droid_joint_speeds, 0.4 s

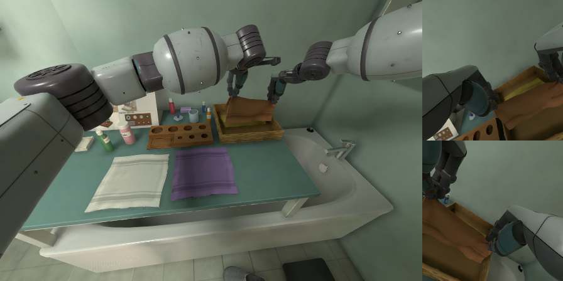R joints -17 129 35 99 67 -32 63, 868 -362 206, 19 0 -98, 98 1 19, 0, tips 20 47 154, 31 66 155, 5 64 155. L joints 123 9 -83 83 44 -85 74, 873 -176 245, 19 1 -98, -98 -2 -19, 0, tips 21 -48 153, 31 -60 154, 5 -59 153. Torso joints 369. Base. Head -6 41. Camera 240 -8 526, 75 -7 -66, -10 -100 0

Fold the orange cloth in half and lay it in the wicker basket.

[-0.19, 0.20, 0.05, -0.38, 0.19, 0.18, -0.15, 1.00, 0.000, 0.000, 0.000, 0.000, 0.000, 0.000, 0.000, 0.000, 0.000, -0.02, -0.10, -0.01, -0.40, -0.03, 0.28, -0.19, 1.00, 0.000, 0.000, 0.000, 0.000, 0.000, 0.000, 0.000, 0.000, 0.000, 0.004, 0.000, 0.000, 0.000, 0.00, 0.00]
